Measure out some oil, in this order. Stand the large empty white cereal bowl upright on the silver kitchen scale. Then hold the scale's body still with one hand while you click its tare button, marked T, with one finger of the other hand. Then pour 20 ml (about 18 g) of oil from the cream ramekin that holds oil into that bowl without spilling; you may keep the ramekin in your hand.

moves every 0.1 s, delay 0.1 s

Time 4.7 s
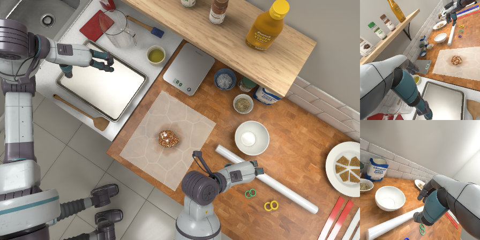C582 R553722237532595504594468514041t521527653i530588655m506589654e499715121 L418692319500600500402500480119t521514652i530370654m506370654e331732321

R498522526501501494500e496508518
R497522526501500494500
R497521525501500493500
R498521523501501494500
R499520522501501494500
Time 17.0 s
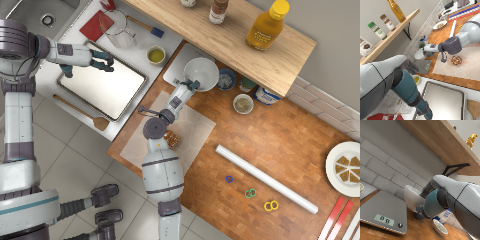C582 R506740319543576549549435557001t521551652i529570654m506573654e485714161 L418693320500600500402500480119t521514652i530370654m506370654e331732321

R490503526502491498500e491505515
R491506523502492498500e492506513
R493508520502494499500t503524490i500479491m500488494e491508514
R495510516502495500500e492509512
R496511512501496500500
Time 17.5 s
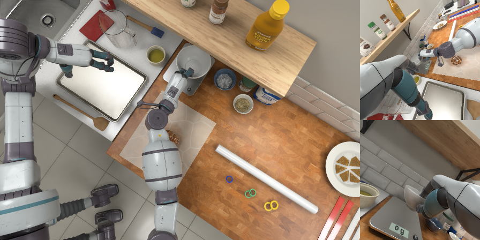C582 R501744332537575555540433563001t521550652i529570654m505573654e480716169 L418692320500600500402500480119t521514652i530370654m506370654e331732321

R497511509501497500500
R498508508501498500500
R500505505501498500500
R498502503
hold
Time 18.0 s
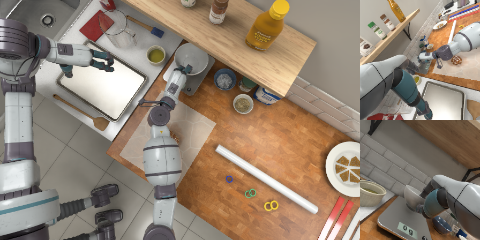C582 R500749337534575557538434565001t521550652i528570654m505573654e477719173 L418693320500600500402500480119t521514652i530370654m506370654e331732321

hold
R500499499
hold
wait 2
R500500500
R500502500502500500500
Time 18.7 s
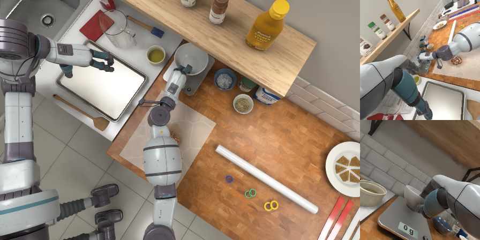C582 R499749337534575557538433565001t521550652i528570654m505573654e477720173 L418693320500600500402500480119t521514652i530370654m506370654e331732321

R499503500502500501500
R500503500
R500503500501500501500
R500504500
R500503500502500501500
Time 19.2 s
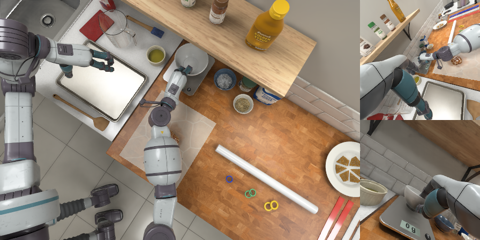C582 R500751337532575558539433564001t521550652i528570654m505573654e477722173 L418693320500600500402500480119t521514652i530370654m506370654e331732321

R500503499
R500503499t502525490
R500502499
hold
R499500499
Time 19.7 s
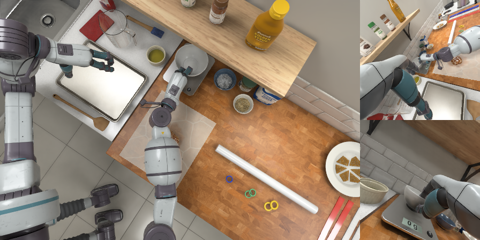C582 R500753337531574559540433563001t521550652i528570654m505573654e476725173 L418693320500600500402500480119t521514652i530370654m506370654e331732321

R499501500
R500501500
hold
R500500499
hold
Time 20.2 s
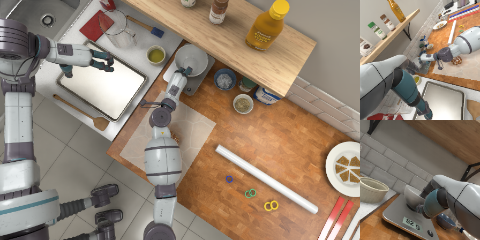C582 R500754337531574559540433563001t521550652i528570654m505573654e476726173 L418693320500600500402500480119t521514652i530370654m506370654e331732321

R500501500e501496501
Re501496501
R500499500e499504501
hold
hold
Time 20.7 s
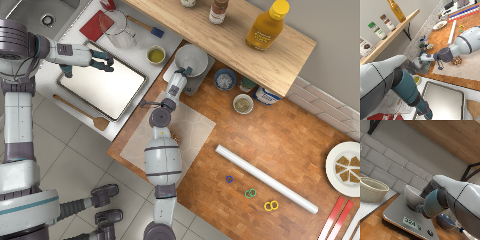C582 R500754337532574559540433563001t521550652i528570654m505573654e476725173 L418692320500600500402500480119t521514652i530370654m506370654e331732321

hold
hold
hold
R500500500500500500500t501516494i501486495m501492497
Rt500504499i500497499m500498499
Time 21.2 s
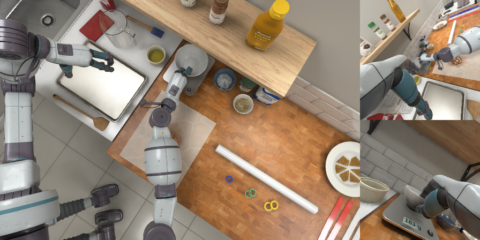C582 R500754337532574559540433563001t521550652i528570654m505573654e476726173 L418693320500600500402500480119t521514652i530370654m506370654e331732321

Rt500499500i499500500m500501500
Ri499500500
Rt500499500i500500499
Ri500501500m500501500
Rt500497500i500504500m500504500
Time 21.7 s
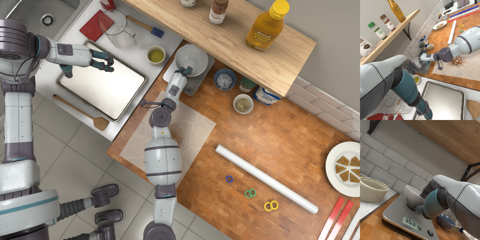C582 R500754337532574559540433563005t520547652i528572654m505575654e476726173 L418693320500600500402500480119t521514652i530370654m506370654e331732321

Rt500490500i501508500m500508500
Rt501484500i501510500m501510500
Rt501488500m501507500
Rt501494500i501504500m501502500
Rt500499501m500499500
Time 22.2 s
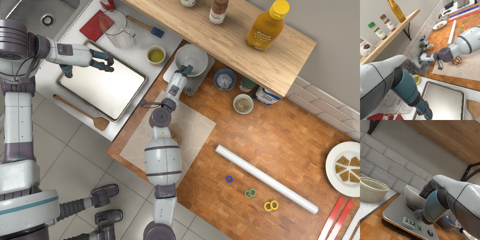C582 R500754337532574559540433563030t521533652i529582655m506585654e476726173 L418693320500600500402500480119t521514652i530370654m506370654e331732321

hold
hold
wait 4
R500501500
hold
hold
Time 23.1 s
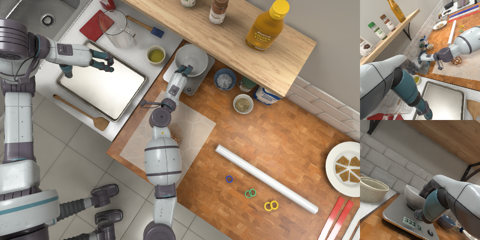C582 R500754337532574559540433563030t521533653i530583654m506584654e476726173 L418693320500600500402500480119t521514652i530370654m506370654e331732321

hold
R500498500499500501500
R499495499
R498491498498500501500
R497488497496500502500
R497485496495500503500
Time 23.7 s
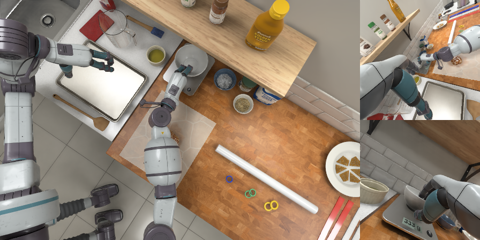C582 R499752336531575558540434564030t521533653i530583654m506584654e477723172 L418693320500600500402500480119t521514652i530370654m506370654e331732321

R497484494494499504500
R498485492494498504500e506469494
R499486490494496504500e507472491
R500487488495495505500e508483488
R501489488496495505500e508492487
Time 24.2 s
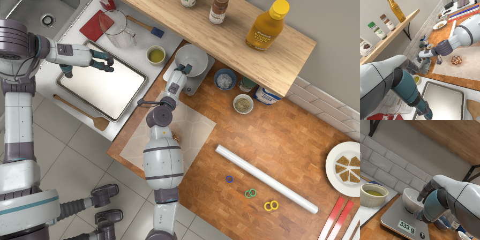C582 R497745332524583551542444571030t521533653i530583654m506584654e479710170 L418693320500600500402500480119t521514652i530370654m506370654e331732321

R502494489496494504500e507492488
R504498490496493504500
R505499490496493503500
R506501490497493503500
R509501491497492503500
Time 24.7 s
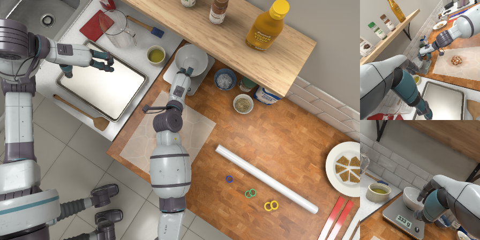C582 R498742326513588547537452580030t521533653i530583654m506584654e483704165 L418693320500600500402500480119t521514652i530370654m506370654e331732321

R511502493497492503500e502497495
R511503494497493502500e502507497
R511505494498494502500
R510506495498494502500
R509504496498495502500
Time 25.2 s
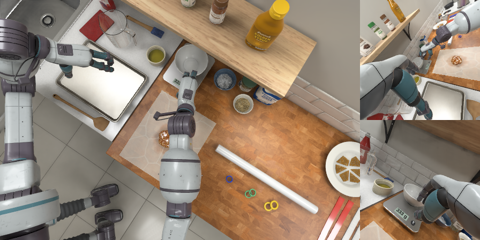C582 R503744322503590543528458586030t521533653i530583654m506584654e484704162 L418693320500600500402500480119t521514652i530370654m506370654e331732321

R506504498
R504503500500498501500
R501502500500499500500
R501501500
R500499500
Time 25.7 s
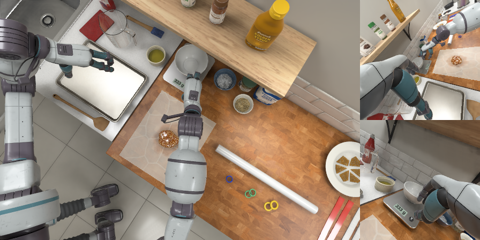C582 R506746321499591542524460588030t521533653i530583654m506584654e484708163 L418693320500600500402500480119t521514652i530370654m506370654e331732321

hold
hold
hold
Rt505502500i500506501m500501501
Rt535518497i502528501m500517505
Rt558541482i505564489m500549504
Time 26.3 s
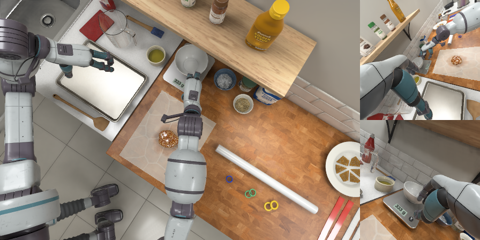C582 R506746321499591542524460588032t525534654i530587655m505585655e484708163 L418693320500600500402500480119t521514652i530370654m506370654e331732321

Rt557562462i506574475m500583486
Rt525570448i505557469m501576475
Rt494557454i503530476m501552470
Rt485533472i502513488
Rt491511492i499500501m500507493
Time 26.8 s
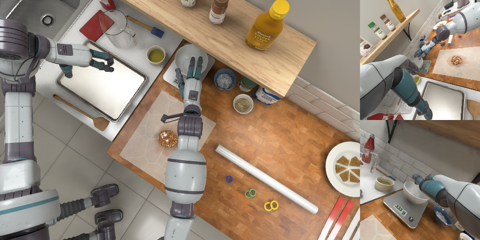C582 R506746321499591542524460588040t586614602i536670627m506679637e484708163 L418693320500600500402500480119t521514652i530370654m506370654e331732321

Rt498492507i493475521m499474518
Rt493474516i488436535m499416524
Rt480457515i492401526m501380484
Rt465447502i497412508m503403448
Rt465455495i500449496m502455447
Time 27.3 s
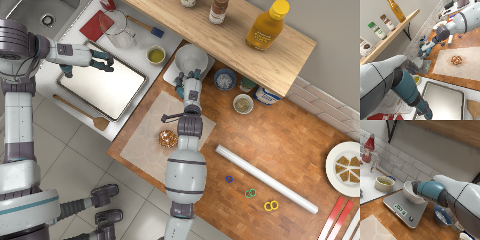C582 R506746321499591542524460588000t562594609i526593659m507577637e484708163 L418693320500600500402500480119t521514652i530370654m506370654e331732321

Rt477474493m501491476
Rt487487494i500496499m501497491
Rt495497496m500500494
Rt498498498i500498499 Lm500501500
Rt498499498i500498499 Li497500500m500518500
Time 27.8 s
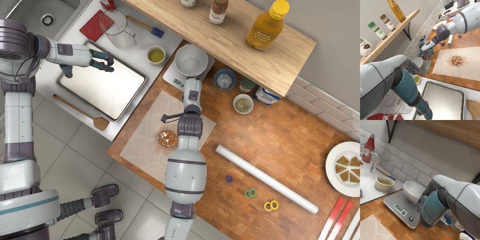C582 R506746321499591542524460588000t532555602i525562654m508554594e484708163 L418693320500600500402500480119t521514652i530370654m506370654e331732321

Li494500500m500549485
Li493500499m502566457
Li495500499m503552443
Lm503524457
hold
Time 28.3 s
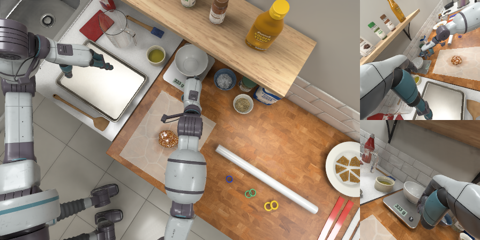C582 R506746321499591542524460588000t530553600i526559653m508555593e484708163 L418693320500600500402500480087t521514652i522371653m508443605e331732321

Lm500502494
hold
Lt500498501i499509502
L501501500500499500500t500495501i499513502
L502502501499498499500t500492501i500514501
L503504501499497499500t500489501i500512500
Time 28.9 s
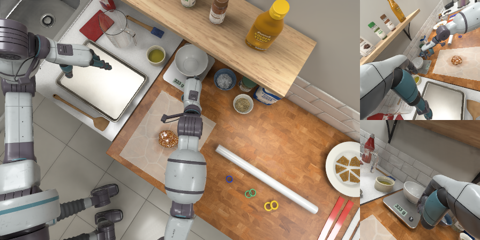C582 R506746321499591542524460588000t530553600i526559653m508555593e484708163 L418693320500600500402500479080t522512652i521379654m508446593e331732321

L504506502499496498500t500488501i500510500
L507508503498494497500i500510500
L509510503498492497500t500495498i500510500
L510512504497490497500t500494499i500511500
L511514505497489496500t500492499i500506500
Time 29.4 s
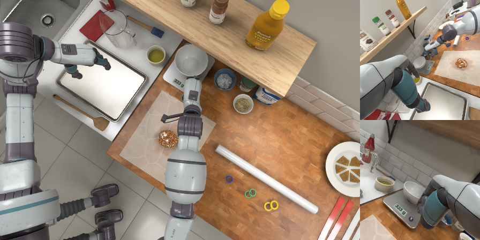C582 R506746321499591542524460588000t530553600i526559653m508555593e484708163 L421696321504600497405503470056t522497654i521397654m508446593e330735320

L512516505496488495500t500490500i500505500
L513517505496487495500t500489500
L513518504496487495500t500495500i500500501
L513518504496486494500t500492500i501509499m500500498
L513518504496486494500t500499500i500501500m500499500
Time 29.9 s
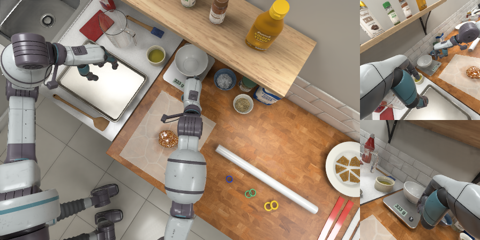C582 R506746321499591542524460588000t530553600i526559653m508555593e484708163 L428705323513599491415507448038t522484653i521404655m508446593e328742317

L513519505496486495500t500497500
L513518504497487495500t499498500m500500501
L513517504497487494500t500498500
L513517504496486494500
L513517504496486495500e495507495
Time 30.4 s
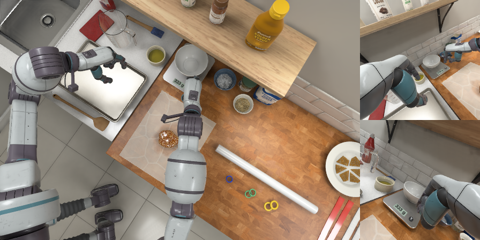C582 R506746321499591542524460588000t530553600i526559653m508555593e484708163 L436714325526596489432510428034t521480653i522406655m509446593e326750314

L513517504496486495500e495505496
L513518504496486495500
L514518504496487494500
L514517504496487494500
L513520506496486495500
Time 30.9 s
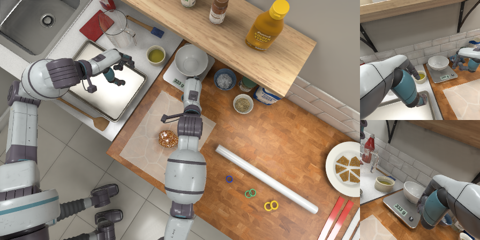C582 R506745321499591542524460588000t530553600i526559653m508555593e484708163 L444723327538592490453509412034t521480653i522406655m509446593e324753312

L513522508496486495500
L513523508495486495500
L512524509495486494500
L500502506500500500500
L500503506
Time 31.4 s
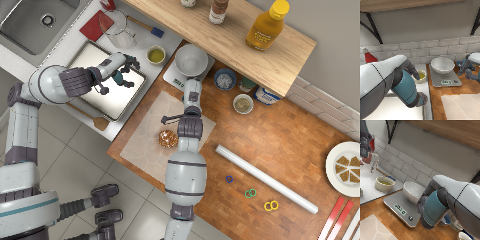C582 R506745320499591542524459588000t530553600i526559653m508555593e484708163 L449728328544589493469508405034t522480653i522406655m509446593e325754312

hold
hold
hold
Le497496501
Le494492501
Le493491501
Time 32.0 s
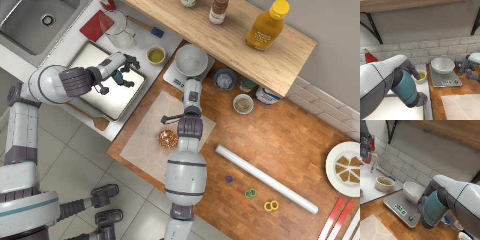C582 R506745320499591542524459588000t530553600i526559653m508555593e484708163 L449728329544589493469508405034t522480653i522406655m509446593e324753312

hold
hold
hold
hold
hold
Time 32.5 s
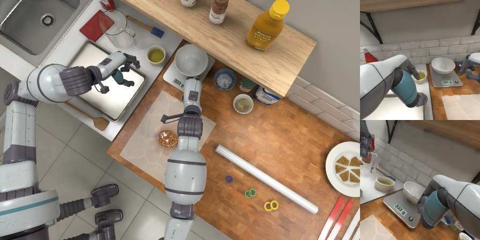C582 R506745321499591542524460588000t530553600i526559653m508555593e484708163 L449729329544589493469508405034t522480653i522406655m509446593e323751313

Le498498500
Le493491501
Le489484502
Le488483502
Le489484502
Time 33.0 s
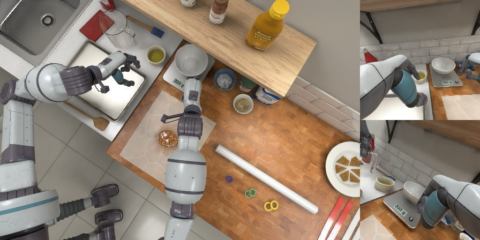C582 R506745321499591542524460588000t530553600i526559653m508555593e484708163 L449729329544589493469508405034t522480653i522406655m509446593e320747313

Le490484502
Le490485501
Le491484501
Le491484501
Le492487500
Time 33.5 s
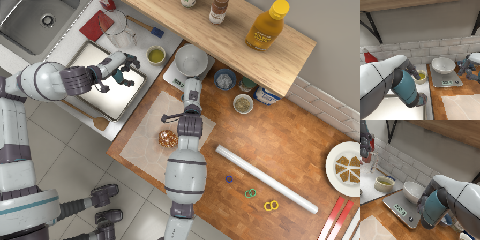C582 R506745321499591542524460588000t530553600i526559653m508555593e484708163 L449729329544589493469508405034t522480653i522406655m509446593e314738314

Le493486500
Le491486500
Le492487500
Le493486500
Le493485500
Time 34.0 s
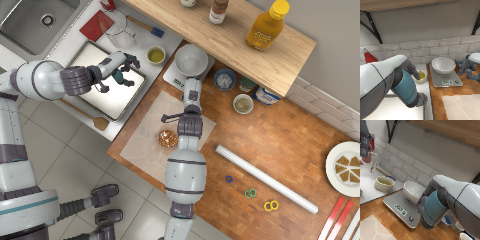C582 R506746321499591542524460588000t530553600i526559653m508555593e484708163 L449729329544589493469508405034t522480653i522406655m509446593e310731314

Le493486500
Le495487500
Le495487500
Le494486499
Le494485499
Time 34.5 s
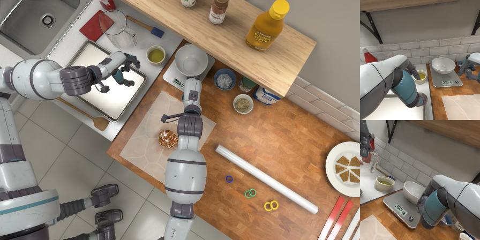C582 R506746321499591542524460588000t530553600i526559653m508555593e484708163 L449729329544589493469508405034t522480653i522406655m509446593e307723314

Le494485499
Le495487499
Le495486499
Re501500500 Le496487499
Le496488498
